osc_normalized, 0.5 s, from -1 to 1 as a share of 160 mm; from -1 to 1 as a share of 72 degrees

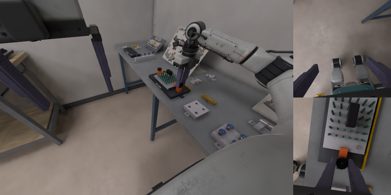R 483 -418 71, 0 0 -100, 5 -100 0, 31. L 372 31 248, 0 0 -100, 0 -100 0, 128. Base. Head -26 43. Camera 145 -36 401, 66 -32 -68, -44 -90 0

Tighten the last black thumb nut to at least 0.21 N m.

[0.000, 0.000, -0.006, 0.001, 0.005, -0.803, 0.56, 0.000, 0.000, 0.000, 0.000, 0.000, 0.000, -1.00, 0.000, 0.000, 0.000, 0.000, 0.000]
